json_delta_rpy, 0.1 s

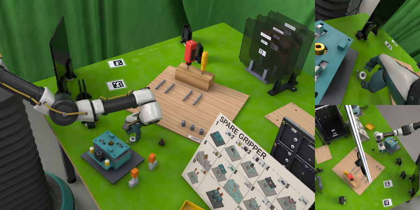R 482 -384 36, 0 -1 -100, 4 100 -1, 36, tips 15 21 124, 24 72 125, 6 72 125, -10 40 66, -22 39 60. Base. Camera -92 -1220 1088, 48 58 -66, 78 -62 3

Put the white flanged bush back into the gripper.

{}
